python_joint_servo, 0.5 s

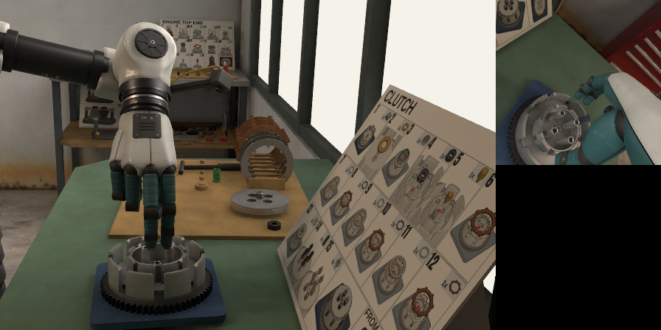R joints -9 63 80 28 -85 104, 282 -708 902, -2 0 -100, -30 -95 1, 78, tips 15 0 124, 24 93 125, 6 93 126, -10 40 65, -22 39 57. Torso joints 406. Base. Camera 57 -1351 1175, 46 84 -28, 88 -47 4
arm.servo_j([-0.149, 1.099, 1.399, 0.480, -1.486, 1.821])
arm.gripper.move(0.078)
arm.move_thumb(0.015, 0.000, 0.124)
arm.move_index(0.024, 0.093, 0.125)
arm.move_middle(0.006, 0.093, 0.126)
arm.move_ring(-0.010, 0.040, 0.065)
arm.move_little(-0.022, 0.039, 0.057)
torso.move(0.406)
base.move(0.000, 0.000, 0.000)

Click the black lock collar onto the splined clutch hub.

arm.servo_j([-0.148, 1.099, 1.397, 0.481, -1.485, 1.819])
arm.gripper.move(0.070)
arm.move_thumb(0.015, -0.009, 0.124)
arm.move_index(0.017, 0.103, 0.125)
arm.move_middle(0.005, 0.051, 0.098)
arm.move_little(-0.022, 0.039, 0.059)
